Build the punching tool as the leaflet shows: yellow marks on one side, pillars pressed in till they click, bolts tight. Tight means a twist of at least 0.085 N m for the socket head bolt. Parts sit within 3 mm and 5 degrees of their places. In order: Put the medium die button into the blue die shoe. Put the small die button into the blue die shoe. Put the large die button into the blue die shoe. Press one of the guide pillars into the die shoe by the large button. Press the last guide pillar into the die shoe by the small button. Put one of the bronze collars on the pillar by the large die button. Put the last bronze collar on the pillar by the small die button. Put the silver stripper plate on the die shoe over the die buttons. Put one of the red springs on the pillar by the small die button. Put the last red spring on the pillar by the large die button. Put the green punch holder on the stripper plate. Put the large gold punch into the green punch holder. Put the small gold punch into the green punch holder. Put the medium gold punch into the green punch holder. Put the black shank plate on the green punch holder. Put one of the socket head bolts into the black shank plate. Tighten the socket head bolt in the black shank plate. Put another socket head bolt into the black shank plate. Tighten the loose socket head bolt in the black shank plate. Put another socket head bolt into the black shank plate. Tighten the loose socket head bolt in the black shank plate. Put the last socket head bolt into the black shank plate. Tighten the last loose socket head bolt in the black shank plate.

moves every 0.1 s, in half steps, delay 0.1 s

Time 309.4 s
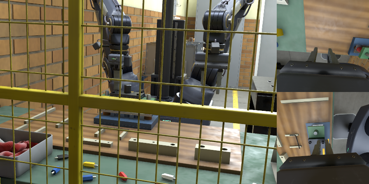C511 R485559565500600500513500599015e460465631 L563553532500600500404500526036e598468596

R500500502500382500500
R500500502500382500500
R500500502500382500500
R500498502500380500500
R498498502500382500500
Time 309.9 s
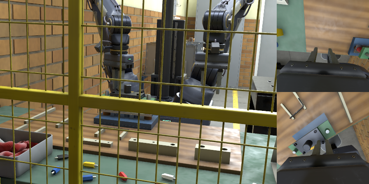C511 R485560565500600500415500553015e457466630 L563553532500600500404500526036e598468596

R498498502500382500500
R500500502500382502500
R500500502500380502500
R500500502500382500500
R498498502500382500500e481508495
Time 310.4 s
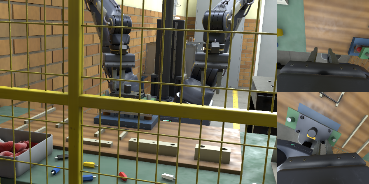C511 R485560565500600500412500453015e454467629 L563553532500600500404500526036e598468596

R500498502500382500500
R500498502500380500500
R500500502500384500500
R500500502500384500500
R500500502500382500500
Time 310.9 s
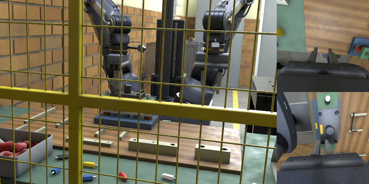C511 R485560565500600500485500401015e451469628 L563553532500600500404500526036e598468596

R500498502500382500500
R500498502500384500500
R500498502500384500500
R500500502500384500500
R500500502500384500500
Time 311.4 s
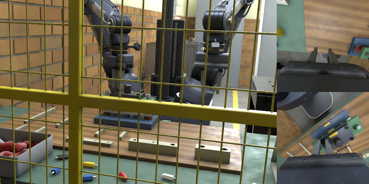C511 R485559565500600500583500445015e447471627 L563553532500600500404500526036e598468596

R500500502500388500500
R498498502500430500500
R501498504500472498500
hold
R500498502498500500485
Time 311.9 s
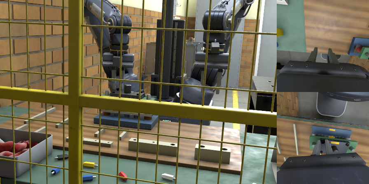C511 R485559565500600500600500495015e445472626 L563553532500600500404500526036e598468596

hold
hold
R500500502
hold
hold
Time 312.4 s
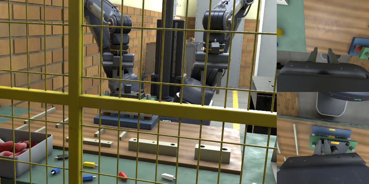C511 R485559565500600500600500495008e445472627 L563553532500600500404500526036e598468596

hold
hold
R500500502500546500500
R500500502500592500500
R500500502500614500500
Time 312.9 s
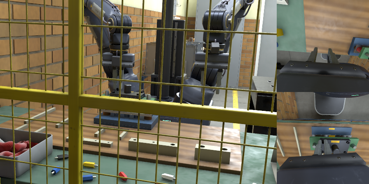C511 R485559565500600500593500464008e446471627 L563553532500600500404500526036e598468596

R500500502500614500500
R500500502500616498500
R500500502500618498500
R500500502500618500500
R500500502500620500500
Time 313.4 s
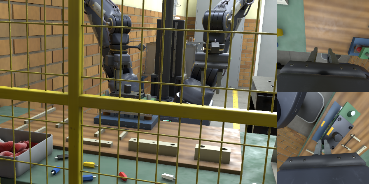C511 R485559565500600500518500402008e450469628 L563553532500600500404500526036e598468596

R500500502500616500500
R500500502500616500500
R500500502500618500500
R500500502500616500500
R500500502500618500500
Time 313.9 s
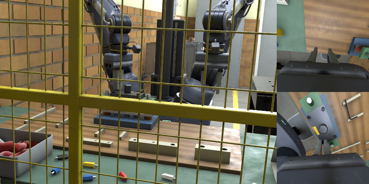C511 R485559565500600500431500427008e452468629 L563553532500600500404500526036e598468596

R500500502500616500500
R500500502500618500500
R500500502500616500500
R500500502500618500500
R500500502498616500500
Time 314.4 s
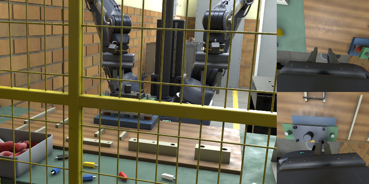C511 R485559565500600500405500532008e456467630 L563553532500600500404500526036e598468596

R500502502498616500500
R500502502500616500500
R500500502500616498500
R500500502500618500500
R500502502500616500500
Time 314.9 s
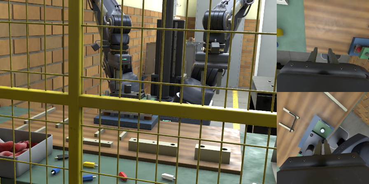C511 R485559565500600500478500598008e459466631 L563553532500600500404500526036e598468596

R500502502500620500500
R500502502498616500500
R500502502500608500514
R500500502500572500508
hold
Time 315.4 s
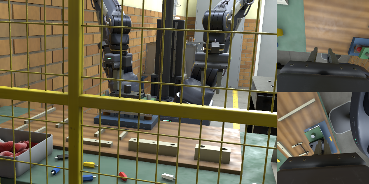C511 R485559565500600500562500578008e461465631 L563553532500600500404500526036e598468596

hold
hold
hold
hold
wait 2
R500500502500456500500
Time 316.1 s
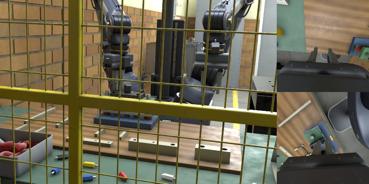C511 R485560565500600500566500575016e462465631 L563553532500600500404500526036e598468596

R500500502500410500500
R498500502500386500500
R498498502500384500500
R500498502500382500500
R500498502500384500500
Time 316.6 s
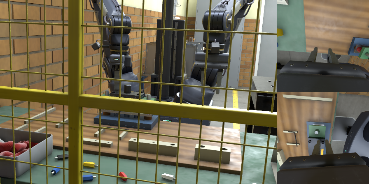C511 R485560565500600500492500600016e459466630 L563553532500600500404500526036e598468596

R500500502500382500500
R500500502500384500500
R500500502500382500500
R498498502500382500500
R498498502500382500500
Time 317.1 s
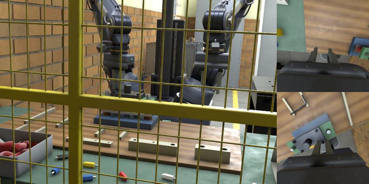C511 R485560565500600500410500543016e456467630 L563553532500600500404500526036e598468596

R500498502500384500500
R500500502500382500500
R500500502500380500500
R500500502500380500500
R500498502500384500500
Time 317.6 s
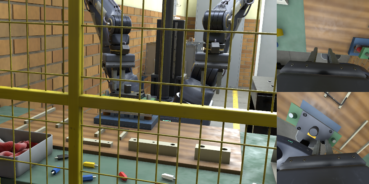C511 R485560565500600500412500452016e454468629 L563553532500600500404500526036e598468596

R500498502500384500500
R500498502500384500500
R500500502500384500500
R500500502500384500500
R500500502498380500500
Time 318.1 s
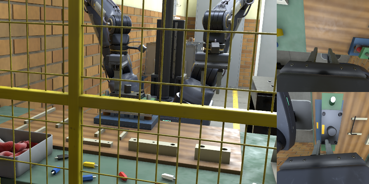C511 R485560565500600500506500400016e450469628 L563553532500600500404500526036e598468596

R500498502498382500500
R498498502500382500500
R500498502500382500500
R500500500500382500500e478512491
R500500502500388500500
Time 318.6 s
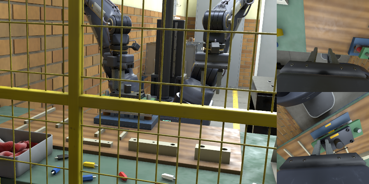C511 R485560565500600500583500445016e448470627 L563553532500600500404500526036e598468596

R500500502500428500500
R500498502
hold
R500498502500500500484
hold
hold
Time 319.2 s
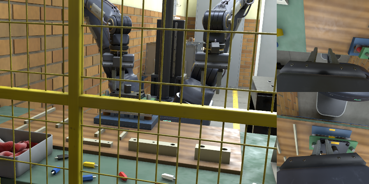C511 R485560565500600500600500495016e445472626 L563553532500600500404500526036e598468597

hold
hold
hold
hold
hold
R500500502498546500500
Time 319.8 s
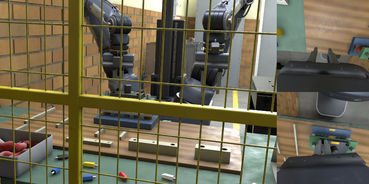C511 R485560565500600500600500495008e445472626 L563553532500600500404500526036e598468596

R500500502498592500500
R500500502500614500500
R500500502500616500500
R500500502500618500500
R500500502500618500500
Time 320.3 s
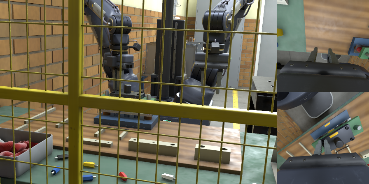C511 R485560565500600500564500423008e448471627 L563553532500600500404500526036e598468596

R500500502500618500500
R500500502500618500500
R500500502500618500500
R500500502498616500500
R500500502498616500500
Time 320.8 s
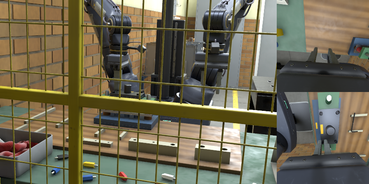C511 R485560565500600500457500410008e452469629 L563553532500600500404500526036e598468596

R500500502500616500500
R500500502500618500500
R500500502500616500500
R500500502500620500500
R500500502500620500500
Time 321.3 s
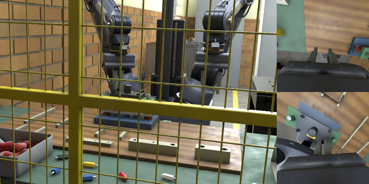C511 R485560565500600500400500491008e455467629 L563553532500600500404500526036e598468596

R500500502498616500500
R500500502498616500500
R500500502500620500500
R500500502500618498500
R500500502500616500500
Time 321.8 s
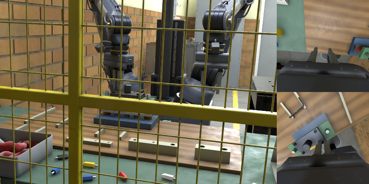C511 R485560565500600500433500575008e457467630 L563553532500600500404500526036e598468596

R500500502498618500500
R500500502498618500500
R500500502500616500500
R500500502500618500500
R500500502500610500514
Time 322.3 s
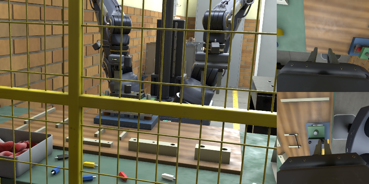C511 R485560565500600500540500592008e461465631 L563553532500600500404500526036e598468596

R500500502500572500507
hold
R500500502498504500500
hold
hold
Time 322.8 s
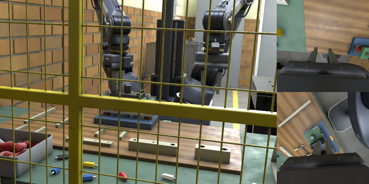C511 R485560565500600500567500574015e462465631 L563553532500600500404500526036e598468596

hold
hold
R500498502500456500500
R500498502500410500500
R498498502500384500500
R498500502500380500500
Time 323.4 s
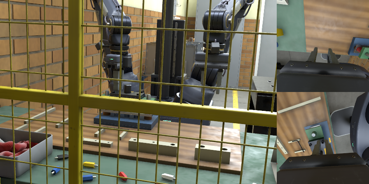C511 R485560565500600500523500597015e460466631 L563553532500600500404500526036e598468596

R498500502500380500500
R500500502500382500500
R500498502500384500500
R500498502500384500500
R500498502500382500500
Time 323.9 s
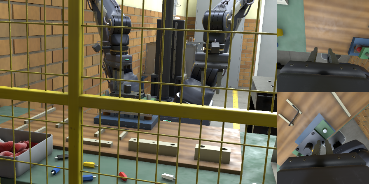C511 R485560565500600500427500569015e457466630 L563553532500600500404500526036e598468596

R500498502500382500500
R500500502500380502500
R500500502500384500500
R500500502500384500500
R498498502500384500500
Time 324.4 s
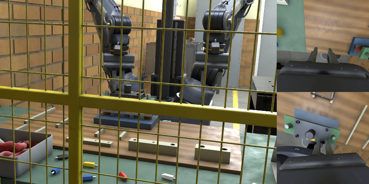C511 R485560565500600500402500483015e455467629 L563553532500600500404500526036e598468596

R500498502500380500500
R500500502500382500500
R500500502498384500500
R500500502498382500500
R500498502500382500500
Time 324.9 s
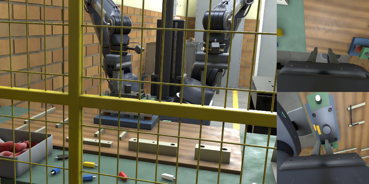C511 R485560565500600500475500403015e451469629 L563553532500600500404500526036e598468596

R500498502500382500500
R500498502500382500500
R498500502500382500500
R500500502500380500500
R500498502498384500500
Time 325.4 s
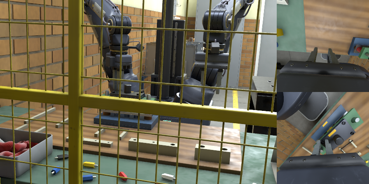C511 R485560565500600500571500430015e448470627 L563553532500600500404500526036e598468596

R500498502498384500500e479510493
R500498502500390500500
R500500502500428500500
R500500502500472500500
hold
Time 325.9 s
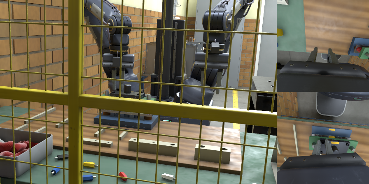C511 R485560565500600500600500495015e445472626 L563553532500600500404500526036e598468596

R498498502500500500485
hold
hold
hold
hold
hold
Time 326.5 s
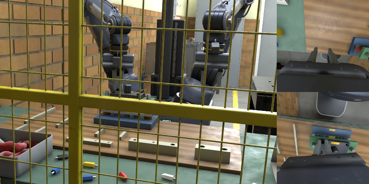C511 R485560565500600500600500495009e445472626 L563553532500600500404500526036e598468596

hold
hold
R500500502500546500500
R500500502500592500500
R500500502500614500500
R500500502500618500500
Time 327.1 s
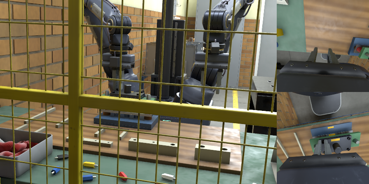C511 R485560565500600500585500447009e447471627 L563553532500600500404500526036e598468596

R500500502500618500500
R500500502500616500500
R500500502500616500500
R500500502500618500500
R500500502500618500500
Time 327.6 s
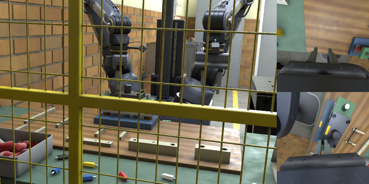C511 R485560565500600500497500400009e450469628 L563553532500600500404500526036e598468596

R500500502500618500500
R500500502500616500500
R500500502500618500500
R500500502500618500500
R500500502500618500500
